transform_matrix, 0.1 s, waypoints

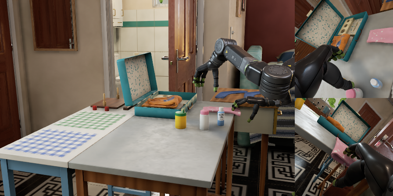R 350 -59 -9, 58 3 -81, 81 4 58, 85, tips 16 -3 124, 21 96 125, 4 98 125, -13 98 122, -28 98 106. L 486 192 179, 6 -5 -100, -77 63 -8, 82, tips 14 2 124, 21 -95 125, 4 -95 125, -13 -96 122, -28 -97 106. Base. Camera 239 1677 460, 34 -92 -22, -94 -34 -2
right matrix: -0.053 0.812 0.581 0.350 0.999 0.044 0.030 -0.059 -0.001 0.582 -0.813 -0.009; gripper: 0.085; thumb: 0.016 -0.003 0.124; index: 0.021 0.096 0.125; middle: 0.004 0.098 0.125; ring: -0.013 0.098 0.122; little: -0.028 0.098 0.106
left matrix: -0.634 -0.771 0.065 0.486 -0.774 0.632 -0.051 0.192 -0.002 -0.083 -0.997 0.179; gripper: 0.082; thumb: 0.014 0.002 0.124; index: 0.021 -0.095 0.125; middle: 0.004 -0.095 0.125; ring: -0.013 -0.096 0.122; little: -0.028 -0.097 0.106
base: 0.000 0.000 0.000

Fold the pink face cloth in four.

right matrix: -0.052 0.802 0.595 0.356 0.999 0.041 0.032 -0.059 0.001 0.596 -0.803 -0.006; gripper: 0.074; thumb: 0.015 0.004 0.124; index: 0.021 0.088 0.125; middle: 0.004 0.090 0.125; ring: -0.013 0.091 0.122; little: -0.028 0.092 0.108
left matrix: -0.627 -0.777 0.055 0.486 -0.779 0.625 -0.053 0.192 0.007 -0.075 -0.997 0.179; thumb: 0.015 0.001 0.124; index: 0.021 -0.094 0.125; little: -0.027 -0.096 0.107
